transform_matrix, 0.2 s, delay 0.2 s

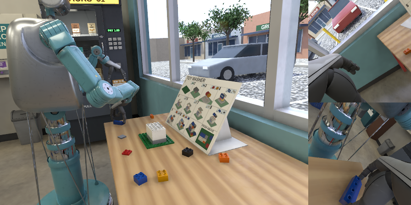R 326 -80 22, 0 0 -100, -57 82 0, 43, tips 16 6 125, 15 84 125, 7 44 75. L 396 104 242, 0 0 -100, -100 0 0, 96, tips 15 12 123, 21 -106 124, 4 -106 125. Base. Camera 24 -1159 385, 44 87 -24, 88 -47 -7
right matrix: -0.822 -0.569 0.000 0.326 -0.569 0.822 -0.002 -0.080 0.001 -0.002 -1.000 0.022; gripper: 0.043; thumb: 0.016 0.006 0.125; index: 0.015 0.084 0.125; middle: 0.007 0.044 0.075
left matrix: 0.000 -1.000 0.000 0.396 -1.000 0.000 0.000 0.104 0.000 0.000 -1.000 0.242; gripper: 0.096; thumb: 0.015 0.012 0.123; index: 0.021 -0.106 0.124; middle: 0.004 -0.106 0.125
base: 0.000 0.000 0.000

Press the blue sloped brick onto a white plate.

right gripper: 0.024; thumb: 0.017 0.045 0.118; index: 0.019 0.043 0.115; middle: 0.007 0.044 0.072
left matrix: 0.000 -1.000 0.000 0.396 -1.000 0.000 0.000 0.104 0.000 0.000 -1.000 0.243
